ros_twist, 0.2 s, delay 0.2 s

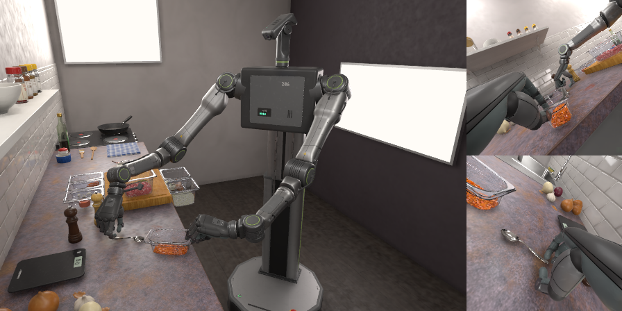R 740 -479 7, 0 0 -100, 96 28 0, 10, tips 20 36 128, 21 75 129, 7 52 89, -12 48 79, -25 46 71. L 718 -144 63, 17 -69 -71, -24 67 -71, 0, tips 19 -45 147, 20 -65 149, 7 -53 74, -12 -51 67, -26 -50 60. Camera 1582 399 722, -87 -37 -32, -39 92 0

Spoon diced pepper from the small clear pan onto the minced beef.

right_twist: {linear: {x: 0.002, y: -0.003, z: -0.016}, angular: {x: 0.00, y: 0.00, z: 0.00}}
right_gripper: {position: 0.010}
right_thumb: {thumb_x: 0.000, thumb_y: 0.000, thumb_z: 0.000}
right_index: {index_x: 0.000, index_y: 0.000, index_z: 0.000}
right_middle: {middle_x: 0.000, middle_y: 0.000, middle_z: 0.000}
right_ring: {ring_x: 0.000, ring_y: 0.000, ring_z: 0.000}
right_little: {little_x: 0.000, little_y: 0.000, little_z: 0.000}
left_twist: {linear: {x: 0.000, y: 0.000, z: 0.000}, angular: {x: 0.00, y: 0.00, z: 0.00}}
left_gripper: {position: 0.000}
left_thumb: {thumb_x: 0.000, thumb_y: 0.000, thumb_z: 0.000}
left_index: {index_x: 0.000, index_y: 0.000, index_z: 0.000}
left_middle: {middle_x: 0.000, middle_y: 0.000, middle_z: 0.000}
left_ring: {ring_x: 0.000, ring_y: 0.000, ring_z: 0.000}
left_little: {little_x: 0.000, little_y: 0.000, little_z: 0.000}
